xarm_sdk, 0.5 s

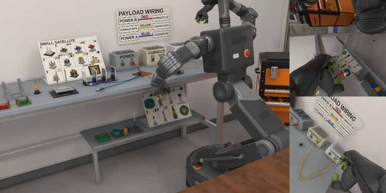R 448 -233 1113, 0 0 -100, 100 0 0, 19, tips 16 23 107, 17 70 107, 6 43 74, -10 40 66, -21 39 59. L 302 305 725, 77 -7 -64, 16 98 9, 18, tips 16 -24 106, 17 -71 107, 6 -44 74, -10 -40 66, -21 -39 60. Base. Camera -1069 1425 1341, 76 -56 -33, -60 -80 -4
right.set_servo_cartesian([447.5, -233.1, 1113.3, 179.8, -0.2, 90.0])
right.set_gripper_position(164)
right.move_thumb(16.4, 23.1, 107.0)
right.move_index(17.1, 69.8, 107.3)
right.move_middle(6.4, 43.4, 73.9)
right.move_ring(-9.6, 40.2, 65.6)
right.move_little(-21.1, 38.9, 59.2)
left.set_servo_cartesian([302.3, 305.2, 724.7, 172.0, 49.8, 164.6])
left.set_gripper_position(160)
left.move_thumb(16.3, -24.1, 105.9)
left.move_index(17.0, -70.6, 107.4)
left.move_middle(6.3, -43.8, 74.4)
left.move_ring(-9.7, -40.3, 66.1)
left.move_little(-21.5, -39.4, 59.6)
base.move(0.0, 0.0, 0.0)

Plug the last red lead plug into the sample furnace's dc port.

right.set_servo_cartesian([448.0, -232.9, 1113.1, 179.9, -0.3, 90.0])
right.move_index(17.1, 69.7, 107.2)
right.move_middle(6.4, 43.4, 74.0)
right.move_ring(-9.7, 40.0, 65.3)
right.move_little(-21.6, 39.6, 58.7)
left.set_servo_cartesian([327.3, 307.3, 708.6, 174.2, 51.3, 166.4])
left.move_thumb(16.4, -24.0, 105.9)
left.move_middle(6.3, -43.3, 74.1)
left.move_ring(-9.7, -40.4, 65.9)
left.move_little(-21.3, -39.5, 59.6)
base.move(0.2, 0.0, 0.0)
